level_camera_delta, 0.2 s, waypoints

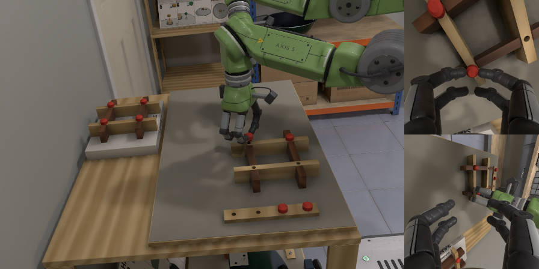R 67 424 982, 1 71 -71, 0 -71 -71, 57, tips 18 -37 146, 18 37 146, -18 37 147, -18 -37 147. L 40 543 839, 0 100 0, -51 0 -86, 16, tips 18 17 131, 18 -16 131, -18 -12 130, -18 12 130. Base. Camera 606, -6 53 85, 99 11 0

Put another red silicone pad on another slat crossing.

R500500500500500500501t500500500i500500500m500500500r500499500 L500503500500500500497t500498499i500502499m500499500r500500500 B500500500
